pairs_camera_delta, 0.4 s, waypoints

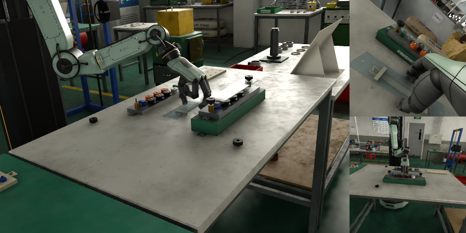R 69 -53 1243, 7 93 37, 82 16 -55, 53, tips 19 18 149, 31 90 150, 8 91 150, -13 49 80. Base. Camera 435, -6 -93 -37

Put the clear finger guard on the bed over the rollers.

position x=+0 y=+0 z=+0 grip=-17 thumb thumb_x=+1 thumb_y=+22 thumb_z=-3 index index_x=-1 index_y=-9 index_z=-1 middle middle_x=+0 middle_y=-10 middle_z=-2 ring ring_x=+0 ring_y=+0 ring_z=-4 | base forward=+1 left=+0 turn_left=+0.0
